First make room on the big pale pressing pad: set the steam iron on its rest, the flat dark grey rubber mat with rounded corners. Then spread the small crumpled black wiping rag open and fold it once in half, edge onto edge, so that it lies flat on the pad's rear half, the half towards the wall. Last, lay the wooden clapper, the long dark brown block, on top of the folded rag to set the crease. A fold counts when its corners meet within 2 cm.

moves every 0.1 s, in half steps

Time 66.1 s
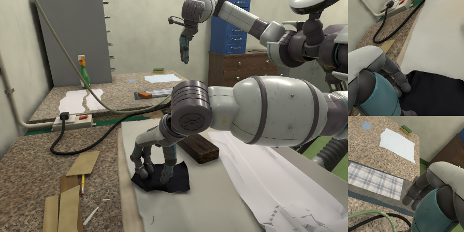C522 R514542550500600500492500600052t522521653i530594654m506594654e561473626 L486594378498600499580501439037t522471653i530413654m506413654e617546369

L500508500
hold
hold
hold
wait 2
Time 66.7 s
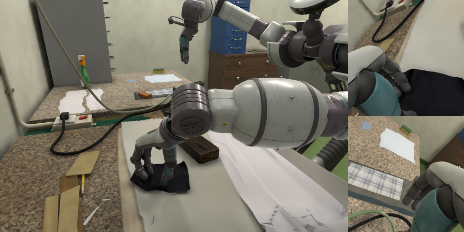C522 R514542550500600500492500600052t522521653i530594654m506594654e561473626 L486596378497600499580501440037t522471653i530413654m506413654e617545368

L500502500
hold
L500502500
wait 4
L500502500
hold
Lt499500501
hold
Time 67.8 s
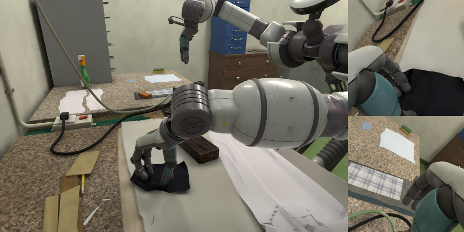C522 R514542550500600500492500600052t522521653i530594654m506594654e561473626 L486596378498600499580501439037t522471653i530413654m506413654e617545368

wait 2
Li500501500
Lt500505500i500497500m500497500
Lt500510499i500493500m500493500
Lt500515499i500490500m500490500
